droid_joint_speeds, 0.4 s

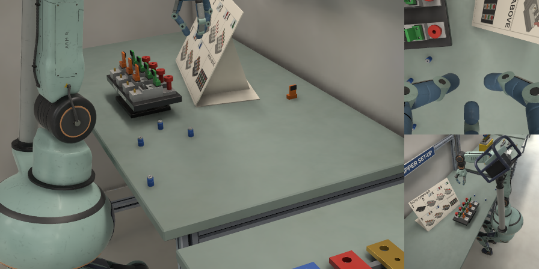R joints -13 -10 95 -1 84 47, 348 76 243, 0 2 -100, 83 -56 -1, 32, tips 0 -24 146, 21 12 147, -21 12 147. Torso joints 154. Base. Camera -256 -1453 724, 33 84 -43, 92 -39 -6

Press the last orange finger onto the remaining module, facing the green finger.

[0.32, 0.56, -0.71, 0.06, 0.16, 0.42, 0.78, 0.000, 0.000, 0.000, 0.000, 0.000, 0.000, 0.000, 0.000, 0.000, 0.000, 0.000, 0.000, 0.000]
